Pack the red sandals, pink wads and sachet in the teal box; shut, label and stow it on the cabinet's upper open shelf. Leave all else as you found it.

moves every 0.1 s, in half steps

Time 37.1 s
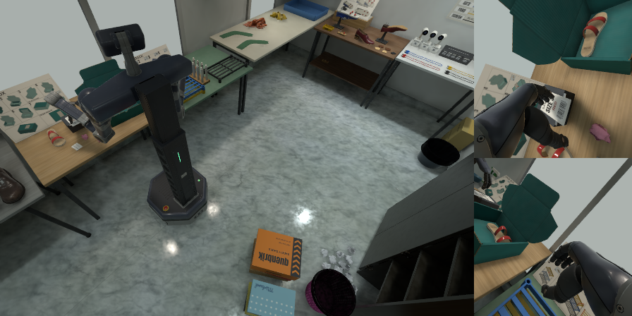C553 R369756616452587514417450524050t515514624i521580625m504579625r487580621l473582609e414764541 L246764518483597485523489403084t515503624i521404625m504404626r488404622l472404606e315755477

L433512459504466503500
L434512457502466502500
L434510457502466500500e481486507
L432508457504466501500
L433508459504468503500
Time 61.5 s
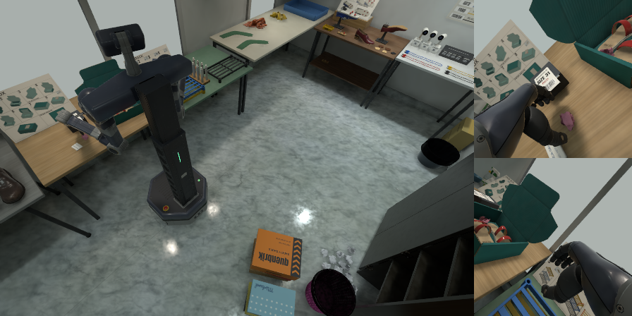C553 R369756616452587514417450524050t515514624i521580625m504579625r487580621l473582609e414764541 L258777504498600502566503425074t515498625i521409625m504409626r487408621l472409608e337764462

L504550503502478502500i500499500
L502566500500488502500
L500568498
L501560496
L500536498
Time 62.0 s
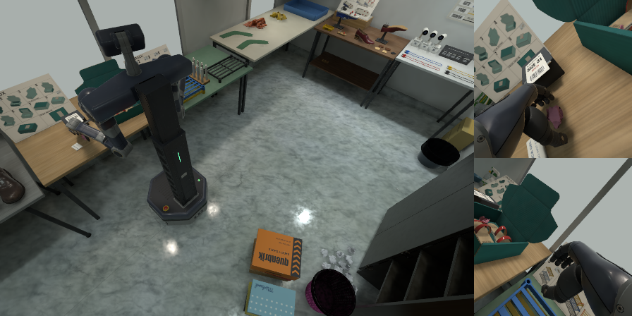C553 R369756616452587514417450524050t515514624i521580625m504579625r487580621l473582609e414764541 L259793505498600502571503430075t515499625i521408625m504409626r487407621l472409608e345764457

L500510498
hold
hold
Lt500493500i500508500m500508500r500509500l500512501
Lt500489500i500512500m500512500r500513500l500516501
Lt500490500i500512500m500512500r500512500l500514501
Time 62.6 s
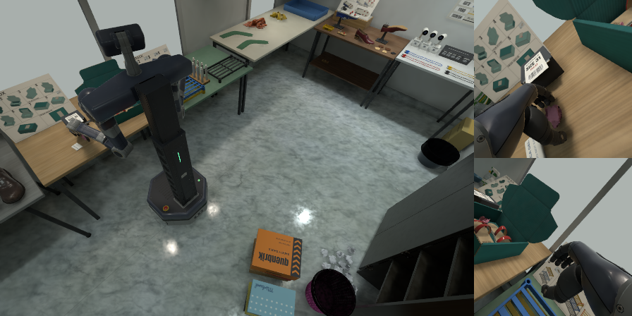C553 R369756616452587514417450524050t515514624i521580625m504579625r487580621l473582609e414764541 L258794505497600502571503430062t515493625i521416625m504416626r487416621l472420609e345764456

Lt500490500i500512500m500512500r500512500l500513500
Lt500491500i500512500m500513500r500512500l500512500
Lt500491500i500512500m500513500r500512500l500512500
Lt500502500i500513500m500500499r500512500l500505500
Lt500497499i500500499m501502498r500504500l500497500
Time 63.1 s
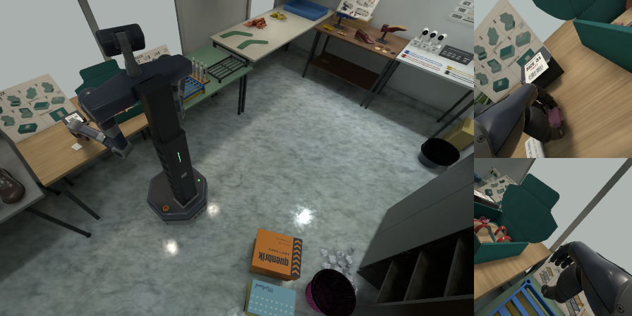C553 R369756616452587514417450524050t515514624i521580625m504579625r487580621l473582609e414764541 L258793505497600502571504430041t515487625i521432626m503429627r487435622l472438609e345764456

Lt500490498i500500498m501502498
Lt501491499i500498499
Li500502500m500504500r500501500l500501500
Lt500494500r500501500
Lm500505499
